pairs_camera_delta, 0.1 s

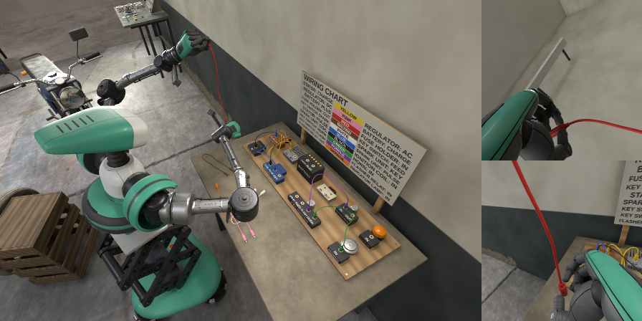R -71 -145 1235, -34 13 93, 80 -48 36, 12, tips 17 28 107, 17 66 107, 7 43 74, -10 40 66, -21 39 59. L -116 -460 961, 93 -32 20, -17 12 98, 0, tips 18 -36 106, 19 -56 107, 6 -45 63, -11 -43 56, -22 -42 51. Base. Camera 984, -8 -69 -72

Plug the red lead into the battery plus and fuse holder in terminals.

R: position x=+1 y=-1 z=+1 rotation rx=+0.1 ry=+0.0 rz=-0.1 grip=-7 thumb thumb_x=+0 thumb_y=+5 thumb_z=+0 index index_x=+0 index_y=-5 index_z=+1 middle middle_x=+0 middle_y=+0 middle_z=+0 ring ring_x=+0 ring_y=+0 ring_z=+0 little little_x=+0 little_y=+0 little_z=+0 | L: position x=+0 y=+0 z=+0 thumb thumb_x=+2 thumb_y=-14 thumb_z=-5 index index_x=+4 index_y=+18 index_z=-15 middle middle_x=+0 middle_y=+1 middle_z=+1 ring ring_x=+0 ring_y=+0 ring_z=+0 little little_x=+1 little_y=+0 little_z=+0
